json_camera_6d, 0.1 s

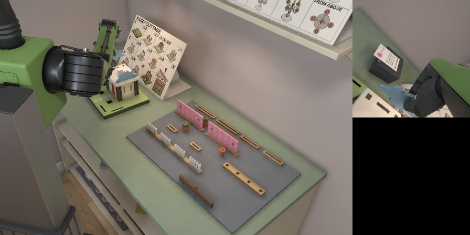R -303 -310 1652, 23 59 77, -53 -59 61, 0, tips 16 38 124, 16 54 125, 7 45 63, -10 43 55. Base. Camera 1859, 1 -77 -64
{"arm": {"position": [-0.303, -0.310, 1.652], "rotation": [-0.815, 0.550, -0.182, -0.532, -0.586, 0.611], "gripper": 0.000, "thumb": [0.016, 0.038, 0.124], "index": [0.016, 0.054, 0.125], "middle": [0.007, 0.045, 0.063], "ring": [-0.010, 0.043, 0.055]}, "base": [0.000, 0.000, 0.000]}

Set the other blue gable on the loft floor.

{"arm": {"position": [-0.304, -0.306, 1.653], "rotation": [-0.815, 0.551, -0.181, -0.532, -0.586, 0.611], "gripper": 0.000, "thumb": [0.018, 0.049, 0.120], "index": [0.018, 0.043, 0.121], "middle": [0.007, 0.045, 0.063], "ring": [-0.010, 0.043, 0.055]}, "base": [0.000, 0.000, -0.001]}
